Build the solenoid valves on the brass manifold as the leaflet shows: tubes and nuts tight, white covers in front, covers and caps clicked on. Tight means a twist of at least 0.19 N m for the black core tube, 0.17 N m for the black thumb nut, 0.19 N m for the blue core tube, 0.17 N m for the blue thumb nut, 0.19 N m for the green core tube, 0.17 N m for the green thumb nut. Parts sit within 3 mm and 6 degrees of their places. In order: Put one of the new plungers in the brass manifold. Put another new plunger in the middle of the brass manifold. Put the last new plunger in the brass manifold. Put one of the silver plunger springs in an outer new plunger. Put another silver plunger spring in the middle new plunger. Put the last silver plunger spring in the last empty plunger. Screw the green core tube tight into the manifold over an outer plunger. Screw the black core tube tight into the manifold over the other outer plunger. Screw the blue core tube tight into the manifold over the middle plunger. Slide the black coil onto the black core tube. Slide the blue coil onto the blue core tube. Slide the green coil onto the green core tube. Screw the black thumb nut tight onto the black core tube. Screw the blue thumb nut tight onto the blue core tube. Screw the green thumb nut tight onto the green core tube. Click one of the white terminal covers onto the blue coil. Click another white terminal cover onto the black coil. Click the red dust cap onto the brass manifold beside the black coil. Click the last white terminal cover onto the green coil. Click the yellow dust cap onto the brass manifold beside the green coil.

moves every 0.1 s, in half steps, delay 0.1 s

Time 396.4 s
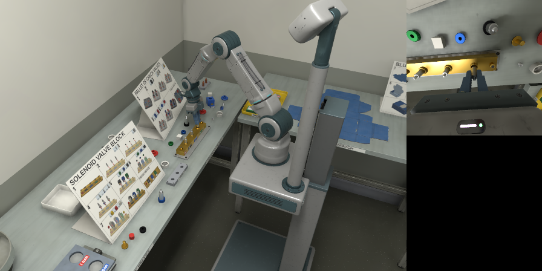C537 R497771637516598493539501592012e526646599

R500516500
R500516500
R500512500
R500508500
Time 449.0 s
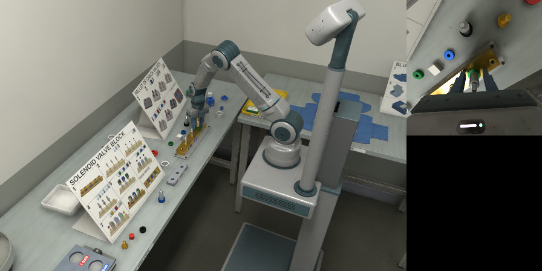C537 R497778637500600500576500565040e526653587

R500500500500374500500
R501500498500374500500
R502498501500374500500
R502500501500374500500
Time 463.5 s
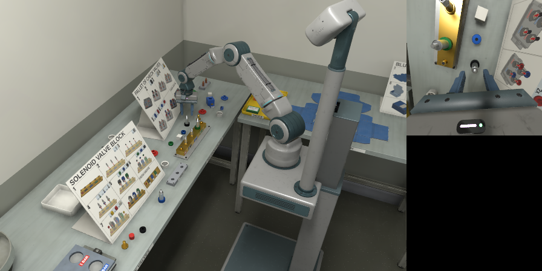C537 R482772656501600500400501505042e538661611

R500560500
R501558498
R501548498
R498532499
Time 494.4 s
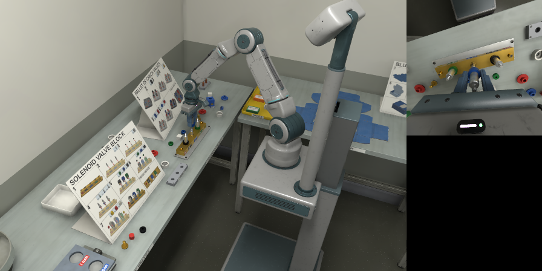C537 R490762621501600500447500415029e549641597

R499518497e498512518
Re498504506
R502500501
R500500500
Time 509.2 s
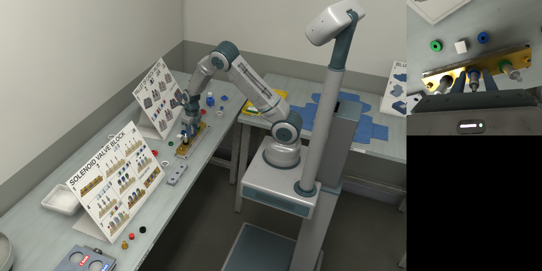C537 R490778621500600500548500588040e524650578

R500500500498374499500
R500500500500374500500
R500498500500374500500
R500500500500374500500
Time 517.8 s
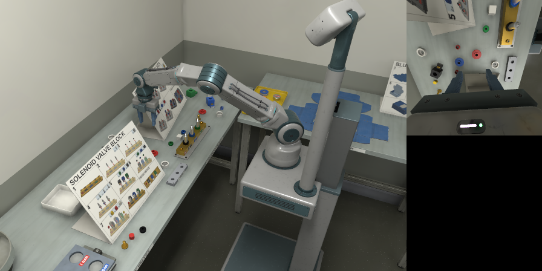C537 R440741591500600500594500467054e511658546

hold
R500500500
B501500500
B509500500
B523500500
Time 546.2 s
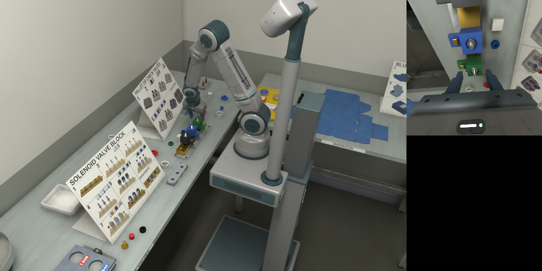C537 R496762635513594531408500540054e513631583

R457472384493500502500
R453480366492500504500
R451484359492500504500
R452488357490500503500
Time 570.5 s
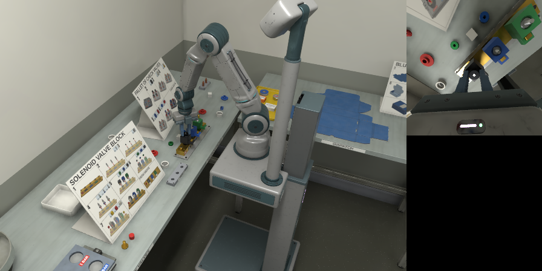C537 R483765604499600500595500532025e512630572

R501500498500626500500
R501500498500626500500
R501500498500626500500
R501500498498626499500
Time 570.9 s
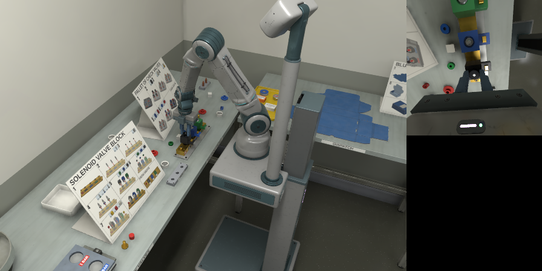C537 R483765604500600501584501446025e508632564

R501500498500626500500
R501500498500626500500
R501500498500626500500
R501502498500622500500e471530451
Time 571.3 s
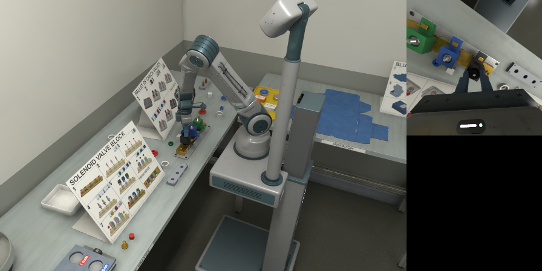C537 R483765604500600500510500401025e503636556

R501502498500600500500e475528457
R501500498500570500514
R501500498500536500511
hold
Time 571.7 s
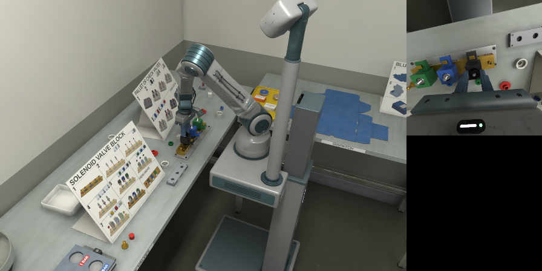C537 R482765604500600500449500414037e498641548

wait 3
R500500500
hold
hold
R500500500500450500500
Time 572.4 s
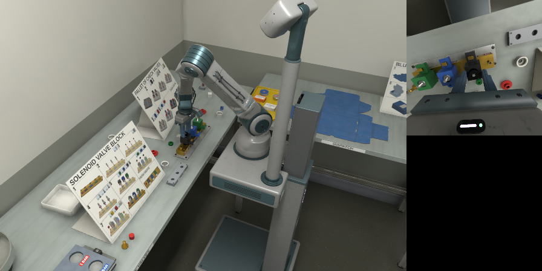C537 R483765604500600500448500415036e498641547

R500500500500402500500
R500500500500376500500
R500500500500374500500
R500500500500372500500
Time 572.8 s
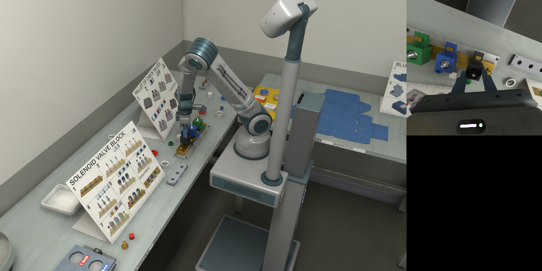C537 R483765604500600500511500401036e502637553

R501498503500374500500
R501498503500374500500
R500500500500374500500
R498500499500374500500
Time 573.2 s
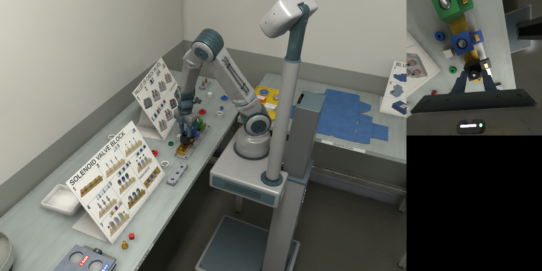C537 R483765604499600500585501447036e507633563

R500500500500374500500
R500500500500374500500
R502500501500374500500
R500500500500374500500
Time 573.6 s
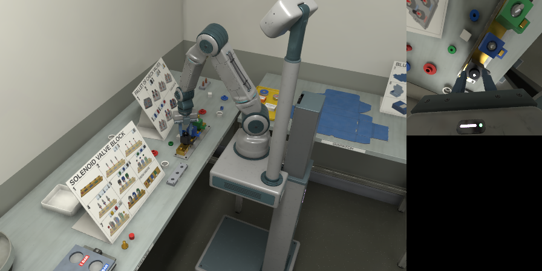C537 R483765604499600500594501534036e511630571

R502500501500374500500e513494528
R501500498500374500500
R501500498500374500500
R500500500500374500500
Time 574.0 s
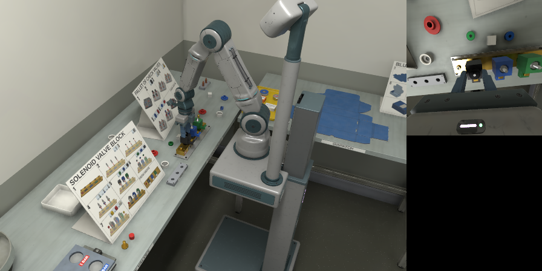C537 R483765604500600499532501595036e515629577

R501498503500374500500
R500498500500374500500
R500500500500374500500
R500500500500374500500
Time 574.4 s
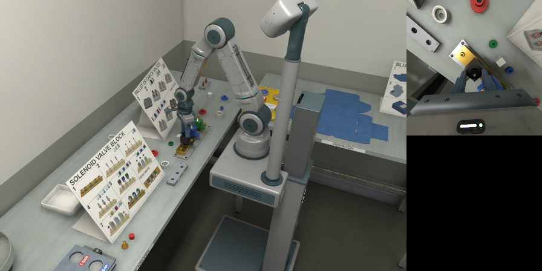C537 R483765604500600499446501584036e518628584

R500500500500374500500
R501500498500374500500
R500500500500374500500
R500500500499374502500
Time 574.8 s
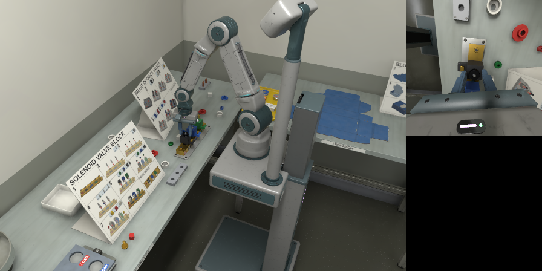C537 R483765604501600500400501510036e522629591

R500498500499374502500e518504528
R500500500500374500500
R498500499500380500500
R499502502500402500500
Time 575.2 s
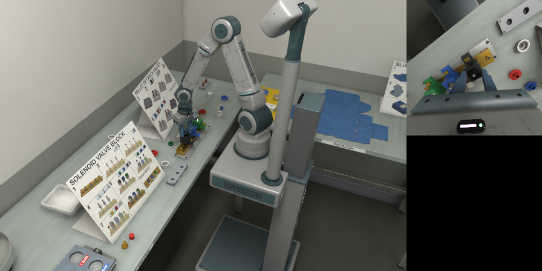C537 R482765604501600500430501428036e525630597

R501500503500430500477
R501500498500464500500
hold
hold
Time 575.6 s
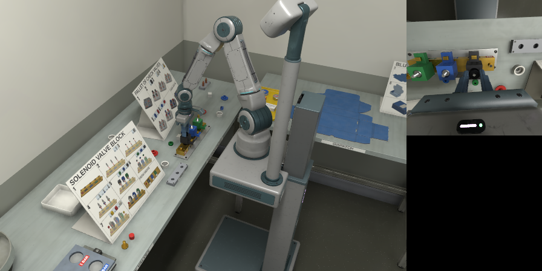C537 R483765604500600501466501406025e528631602

hold
hold
R501502498499548502500
R501502498500596500500
R501502498500620500500
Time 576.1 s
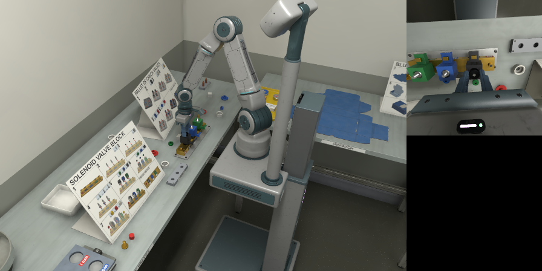C537 R483765604500600500457500410025e527631601

R501502498500622500500
R500502500500624500500
R500502500498624499500
R500502500498622499500
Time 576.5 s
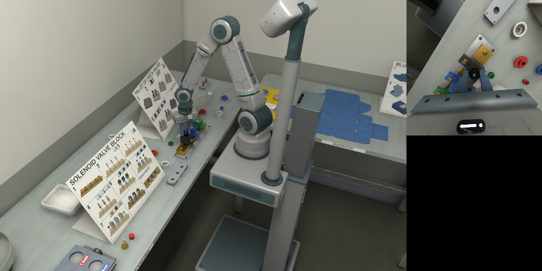C537 R483765604500600500404500472025e524629594

R500502500500622500500
R503500499500624500500
R503500499500624500500
R503500499500622500500e479500463
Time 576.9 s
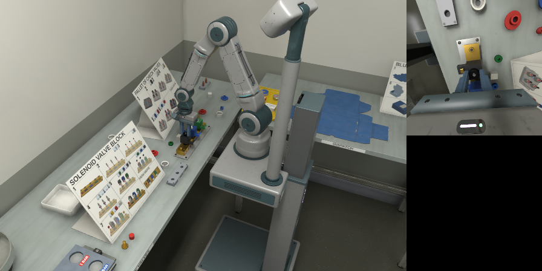C537 R483765604500600500416500554025e521629588

R503500499500622500500e479502463
R503500499499624497500
R501500498498624499500
R501500498498622499500
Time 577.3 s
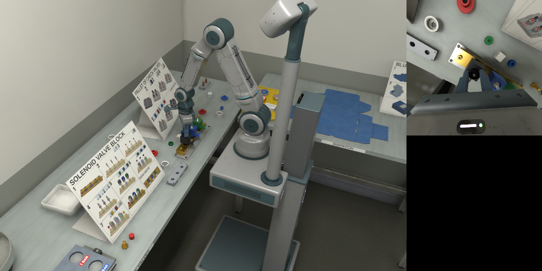C537 R483765604500600500485500599025e517629582

R501502498500622500500
R501502498498622499500
R501502498498622499500
R501500498498622499500
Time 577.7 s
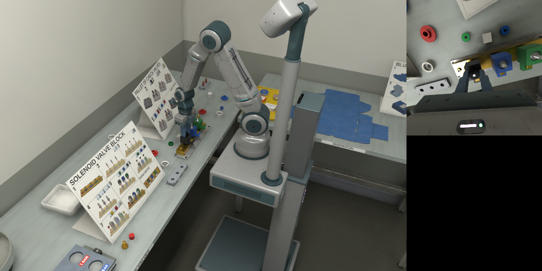C537 R483765604499600500565501576025e514629576

R501500498500622500500
R501500498500620500500
R501500498500620500500e477512458
R501500498498622499500
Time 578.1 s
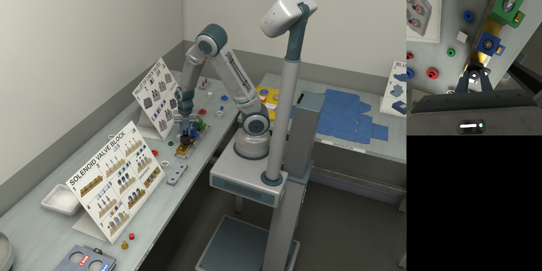C537 R483765604499600500600501501025e510631569

R501500498500622500500
R501500498500620500500
R501500498500620500500
R501500498498622499500
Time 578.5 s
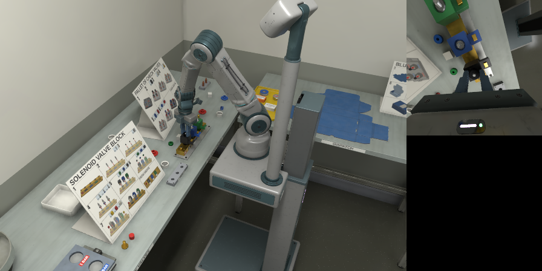C537 R483765604499600500566501425025e506633561

R501500498498622499500
R501500498500620500500
R501502498500616500500e470532449
R501502498500594500500e473530458
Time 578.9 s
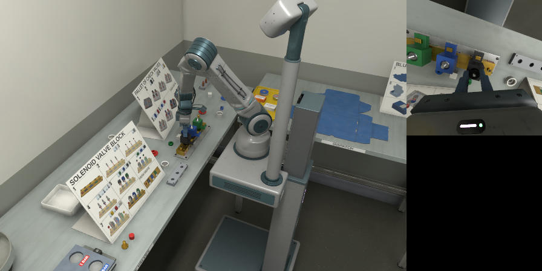C537 R483766604500600500487500401025e501638552

R498502499500566500500e482522472
R498502499498536499500
hold
hold
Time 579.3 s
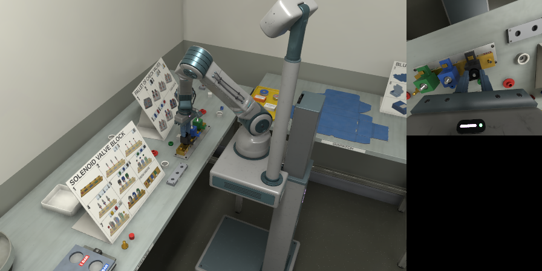C537 R483766604500600500441500419025e497642546

hold
R500500500500500500500
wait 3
R500500500500500500514
hold
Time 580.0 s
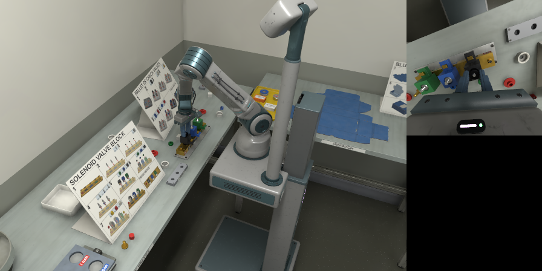C537 R483766604500600500440500420027e497642546

hold
hold
R499496502500498500500
R497488501500490500500
R496478505500476500500
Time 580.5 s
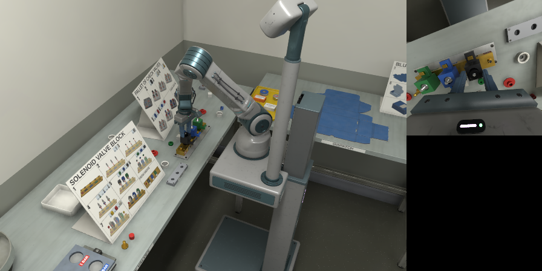C537 R482765604500600500441500419038e497642546

R491470512500454500500
R486464521500430500500
R481462529500408500500
R481466536500396500500
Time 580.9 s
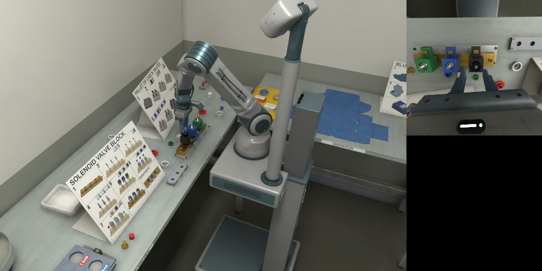C537 R480759607500600500476500403038e501638549

R479476539500390500500
R482486543500388500500
R486498546500388500500
R489506549500388500500
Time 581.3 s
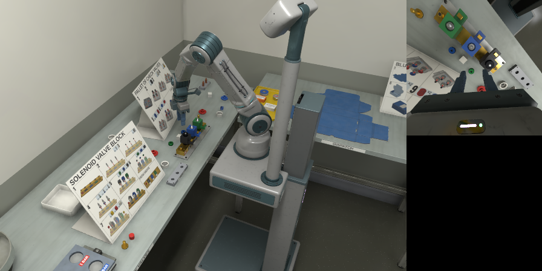C537 R477754615500600500552500414038e506634559

R491516548500388500500
R493524544499388502500e493510561
R498532540499388502500
R504536536500388500500
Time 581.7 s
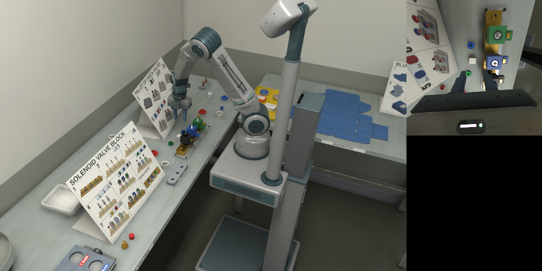C537 R475758625499600500597501477038e505634572

R507540532500388500500
R508542531500388500500
R508546531500388500500
R506546530500392500500
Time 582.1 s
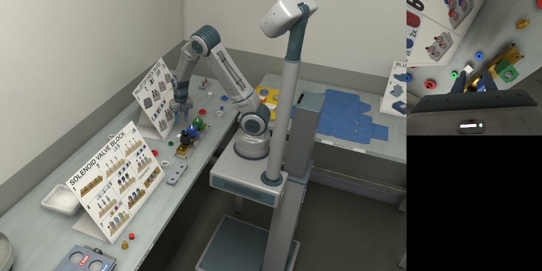C537 R477767632500600500584500553038e505637585

R508544526500400500500
R507536522499416502500
R507528515499438502500
R503518510500462500500
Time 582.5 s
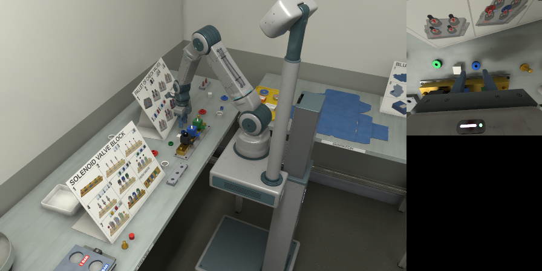C537 R478775637500600499534501594038e506641598

R501510504500482500500
hold
hold
hold
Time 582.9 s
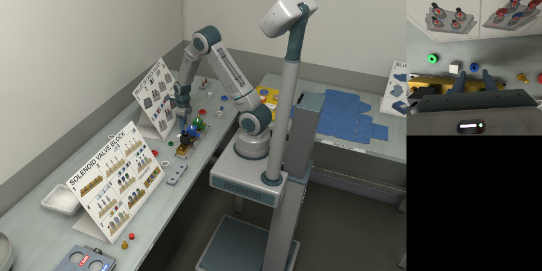C537 R478777638500600499522501598038e507643602

R501516498
R501532498
R501544498
R500542500
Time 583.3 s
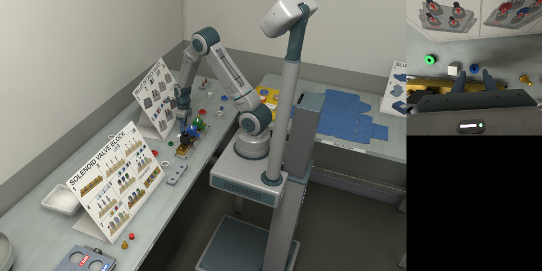C537 R478781638500600499522501597038e505645604

R501530498
R500518500502500501500
hold
hold
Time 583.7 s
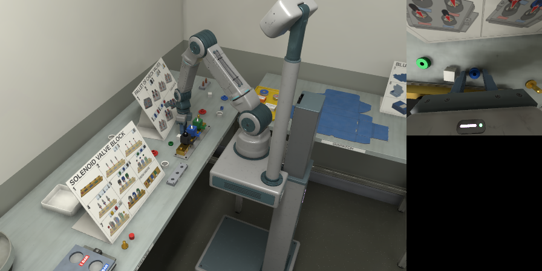C537 R478787637500600500522501598038e503649607

hold
R502500501500500500474
hold
R500500500
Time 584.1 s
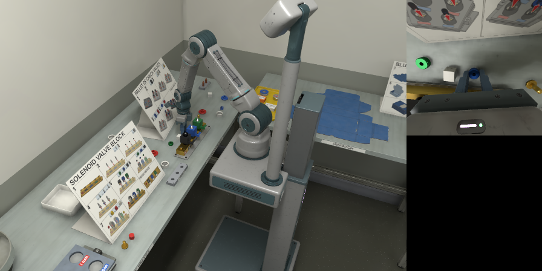C537 R478787637500600500522500598025e502649607

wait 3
R500488500
R499472497
R499452497500494500500
R501438498500484500500
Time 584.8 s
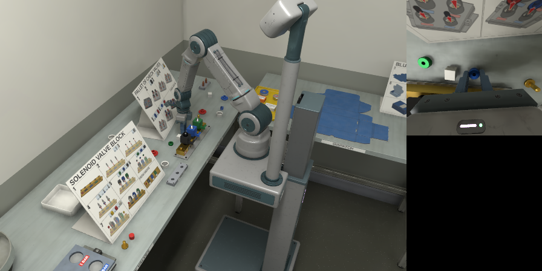C537 R478784637500600500522500598025e503647605

R503434497500464500500
R507438492498440499500
R509446488498416499500
R509452488500398500500e545468493
